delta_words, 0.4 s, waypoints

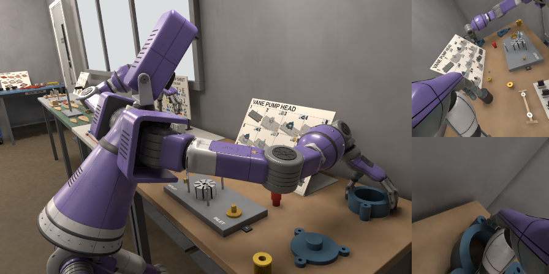R 466 486 835, 1 100 0, 82 0 -58, 96, tips 16 -12 122, 18 112 119, 5 109 125, -13 108 121. L -190 286 1369, 0 100 0, -85 -1 52, 84, tips 15 3 124, 23 -97 126, 6 -96 126, -10 -41 66. Base. Camera 517, -2 30 95, 100 7 0

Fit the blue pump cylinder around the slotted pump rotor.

R up 27 ccw 1 close 5t499526503i504492503m498482501r500494502 L right 1 open 1t500501500i500500500m500500500r500500500
